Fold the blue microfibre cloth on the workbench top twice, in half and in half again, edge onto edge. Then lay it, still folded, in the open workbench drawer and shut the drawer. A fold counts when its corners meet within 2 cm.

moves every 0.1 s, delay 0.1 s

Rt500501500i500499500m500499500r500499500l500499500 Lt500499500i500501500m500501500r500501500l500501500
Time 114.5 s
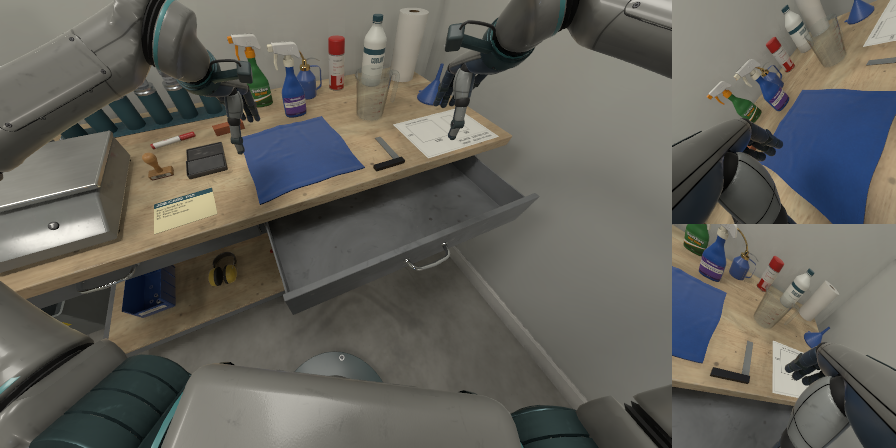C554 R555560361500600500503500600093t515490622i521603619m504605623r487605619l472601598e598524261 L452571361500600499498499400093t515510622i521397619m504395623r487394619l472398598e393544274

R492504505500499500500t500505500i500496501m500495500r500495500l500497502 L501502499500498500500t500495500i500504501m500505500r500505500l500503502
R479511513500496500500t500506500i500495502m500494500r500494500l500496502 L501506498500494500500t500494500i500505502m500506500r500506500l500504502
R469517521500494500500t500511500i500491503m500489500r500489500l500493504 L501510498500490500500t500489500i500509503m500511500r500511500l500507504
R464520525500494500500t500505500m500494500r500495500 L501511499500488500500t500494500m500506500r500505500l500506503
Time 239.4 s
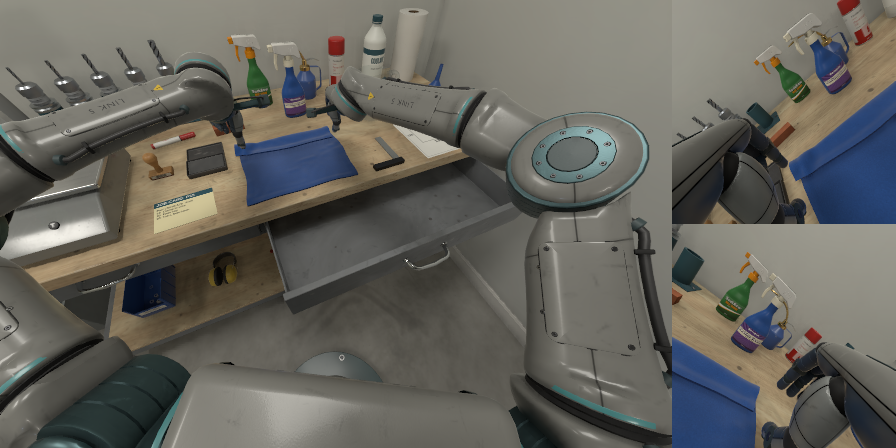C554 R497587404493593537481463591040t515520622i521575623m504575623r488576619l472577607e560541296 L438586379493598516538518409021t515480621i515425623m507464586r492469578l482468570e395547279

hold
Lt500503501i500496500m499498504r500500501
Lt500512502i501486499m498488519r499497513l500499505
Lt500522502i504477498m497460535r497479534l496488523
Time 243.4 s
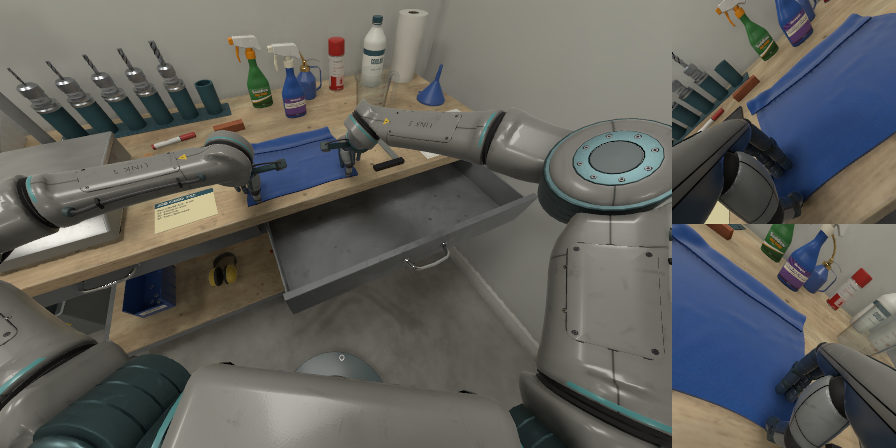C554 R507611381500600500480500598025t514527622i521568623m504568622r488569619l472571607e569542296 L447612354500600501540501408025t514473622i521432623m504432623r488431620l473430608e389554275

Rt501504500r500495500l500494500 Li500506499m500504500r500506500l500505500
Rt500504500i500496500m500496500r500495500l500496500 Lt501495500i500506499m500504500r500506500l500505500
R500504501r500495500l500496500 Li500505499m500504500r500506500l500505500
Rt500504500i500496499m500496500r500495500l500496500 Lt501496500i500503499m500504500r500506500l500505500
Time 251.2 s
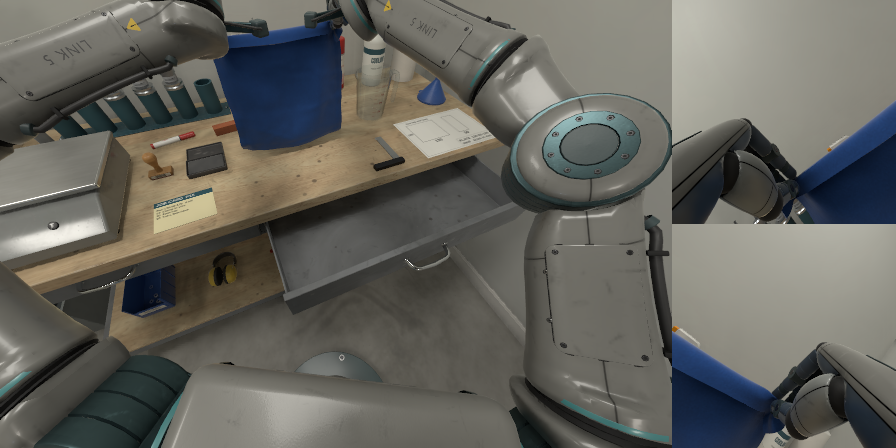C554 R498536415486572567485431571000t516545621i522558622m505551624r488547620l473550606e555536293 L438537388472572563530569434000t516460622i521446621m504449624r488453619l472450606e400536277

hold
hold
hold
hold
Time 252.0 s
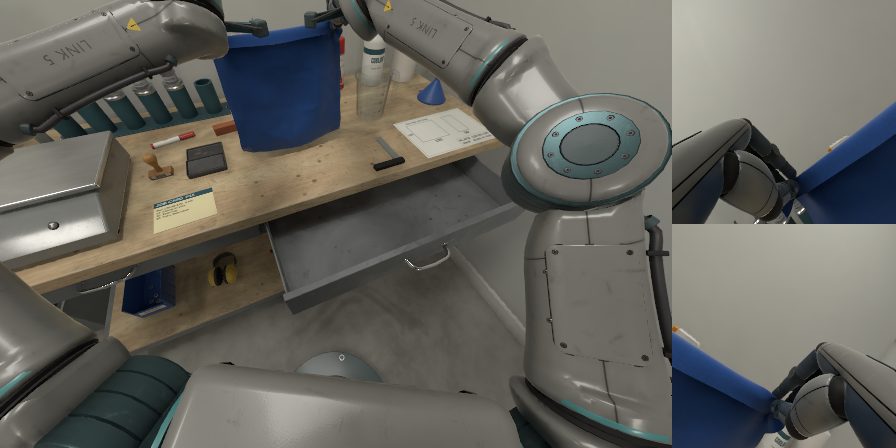C554 R498536415486572568485431571000t516545621i522558622m505551624r488547620l473550606e555536293 L438537389472572563530569434000t516460622i521446621m504449624r488453619l472450606e400537277

R501525497497500500500 L501524497497500499500e494509501
R507525486493501499500 L506525486493500497500
R510523478491500498500 L509524479492500496500
R511522476490500498500 L510522476491500496500
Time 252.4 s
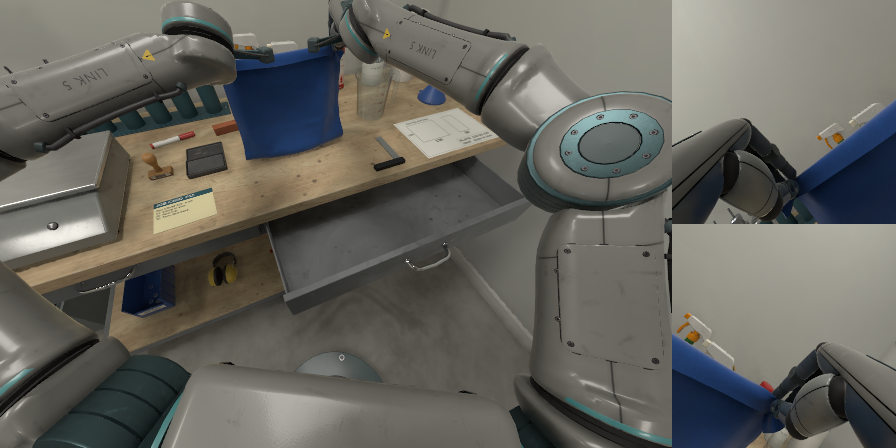C554 R500547412487576563484435575000t516545621i522558622m505551624r488547620l473550606e559535292 L439548385474576559531565430000t516460622i521446621m504449624r488452619l472450606e398539277

R511522476488500498500 L510522476489500496500
R510522477486500498500 L509522477487500495500
R510521476485500497500 L510521477486500494500
R511520475485500497500 L511520476486500494500
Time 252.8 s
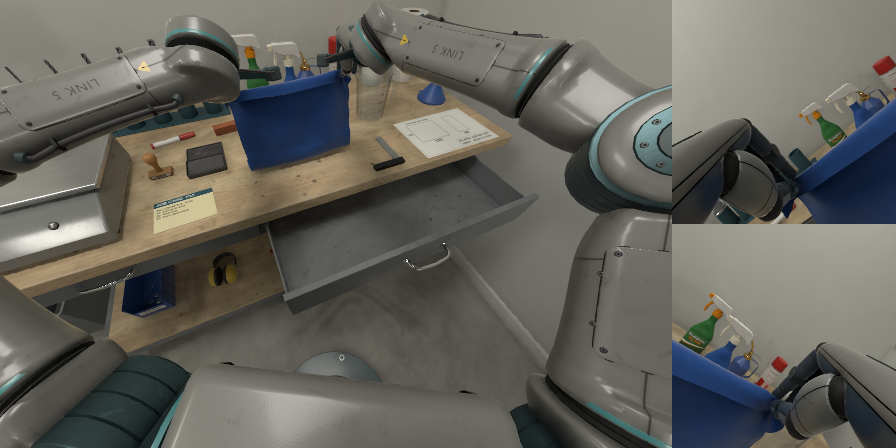C554 R504557401490587549483450585000t516545621i522558622m505551624r488547620l473550606e567531289 L444558375480587546535550421000t516460622i521446621m504450624r488452619l472450606e396540275

R511519475485500497500 L511520475486500495500
R511519476485500497500 L510519476486500495500
R511520475485500497500 L510520475485500494500e499500499
R511519474485500497500 L510519475486500494500e499501499
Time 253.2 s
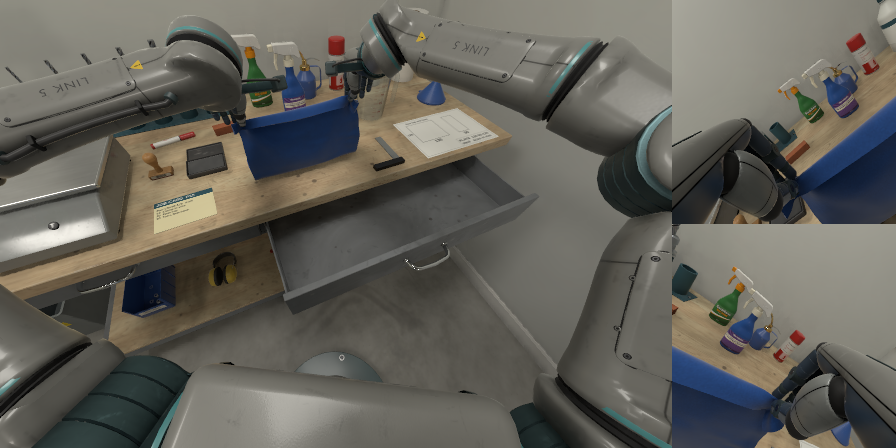C554 R509566390494595529481470593000t516545621i522557622m505551624r488547620l473550606e572530286 L449567364488595528539530413000t516460622i521446621m504450624r488452619l472450606e396539273

R512516473487500497500 L511517474488500495500e499499497
R513514472489499497500 L512514472489500496500e500498497
R513513471489500498500 L513512471490500497500
R513512471489500498500 L512512471491500497500
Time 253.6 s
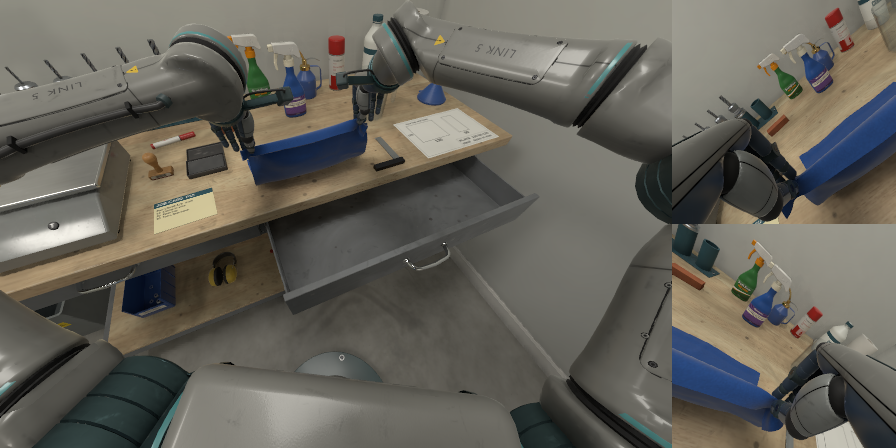C554 R515573378498599512480488597000t516545621i522557622m505551623r488547620l473550606e578528283 L455574351495599511541512409000t516460622i521446621m504450624r488452619l472450606e395539272

R511510475491500498500 L511511475492500497500
R509508480493500498500 L508509480493500497500
R505505489495500499500 L504505489495500498500
R501502496
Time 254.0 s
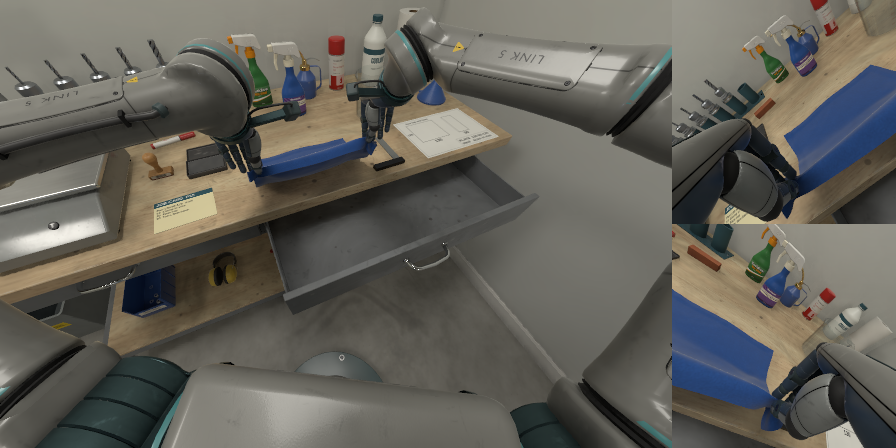C554 R519577368500600501480499598000t516545621i522557622m505551623r488547620l473550606e583527279 L459578341500600501541501409000t516460622i521446621m504450624r488452619l472450606e395538270

L500500500
hold
hold
hold
hold
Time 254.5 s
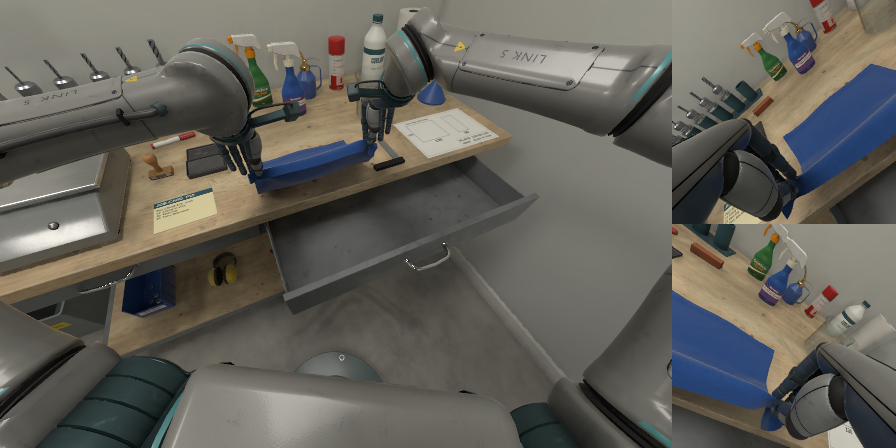C554 R519578367500600499480501598000t516545621i522557622m505551623r488547620l473550606e583527279 L459578341500600500541500409000t516460622i521446621m504450624r488452619l472450606e395537270

R492507516502500500500 L492506515502500501500
R484514531504500501500 L484513530504500502500
R480521538505500501500 L480521538505500502500e495517510
R480525538507500501500 L480525538506500502500e495519511
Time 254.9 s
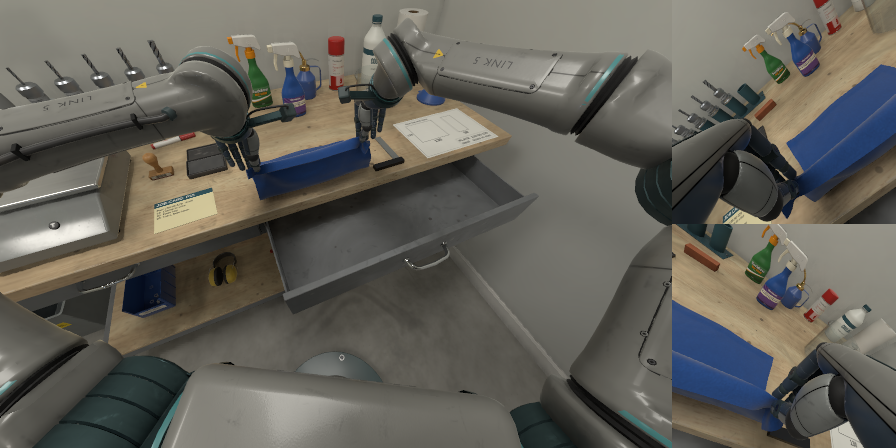C554 R515581376500600503480497598000t516545621i522557622m505551623r488547620l473550606e579530283 L455582349498600503541504409000t516460622i521446621m504450624r488452619l472450606e395540272

R483528534508500502500 L483528534507500503500e497517510
R486530530507500502500 L486530530507500503500e498515509
R489528526506500502500 L488529526506500502500
R491524522506500501500 L490524522505500502500
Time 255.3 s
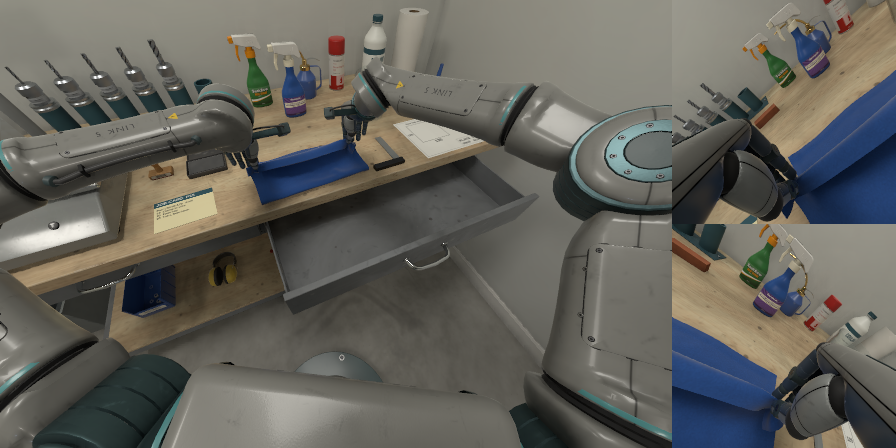C554 R508593390498599512480488597000t516545621i522557622m505551623r488547620l473550606e570538292 L448594363494599511540513409000t516460622i521446621m504450624r488452619l472450606e393546276

R495515512 L494514512
L498504503502500500500
hold
hold
